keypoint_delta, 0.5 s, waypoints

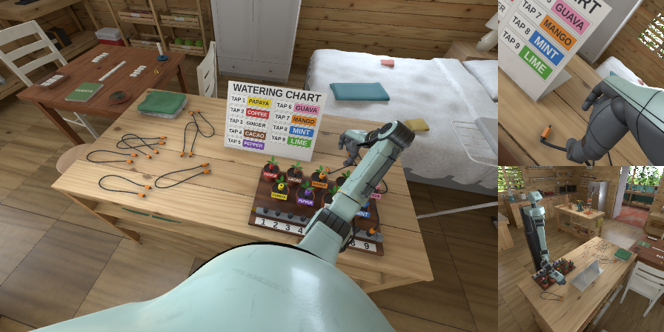R 395 637 549, -6 100 0, 1 0 100, 41, tips 20 14 145, 20 94 141, 8 53 90, -13 48 80. Base. Camera 1548, 0 79 61, 100 0 0

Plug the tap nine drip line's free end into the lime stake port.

R472505494529499508546501472t502512484i502488490m500500500r500500500
